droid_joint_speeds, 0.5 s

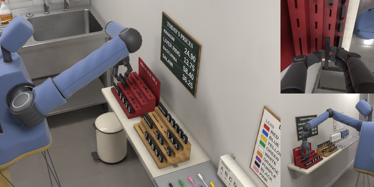R joints 114 1 -111 93 -69 18 6, 735 188 124, 8 -1 -100, -99 8 -8, 7, tips 0 -15 175, 15 14 178, -15 14 177. Torso joints 646. Base. Camera -111 -1680 1449, 38 72 -58, 89 -46 1

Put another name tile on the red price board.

[-0.05, 0.01, -0.01, -0.03, 0.01, 0.02, -0.01, 1.00, 0.000, 0.000, 0.000, 0.000, 0.000, 0.000, 0.000, 0.000, 0.000, 0.000, 0.000, 0.000, 0.000]
